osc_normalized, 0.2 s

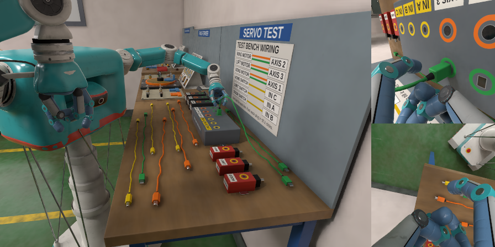R 377 -302 1087, 0 0 -100, 0 100 0, 0, tips 0 26 79, 32 0 123, 0 32 123, 15 0 92. L 497 411 930, 35 -69 -63, -82 10 -56, 0, tips 0 -25 80, 28 0 123, 0 -28 123, 15 0 94. Base. Camera 721 -563 1256, -35 85 -39, 93 38 0

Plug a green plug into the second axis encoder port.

[0.000, 0.000, 0.000, 0.000, 0.000, 0.000, 1.00, 0.000, 0.000, 0.000, 0.000, 0.000, 0.000, 0.000, 0.000, 0.000, 0.000, 0.000, 0.000, -0.029, 0.055, 0.060, 0.000, 0.000, 0.000, 1.00, 0.000, 0.000, 0.000, 0.000, 0.000, 0.000, 0.000, 0.000, 0.000, 0.000, 0.000, 0.000, 0.000, 0.000, 0.000]
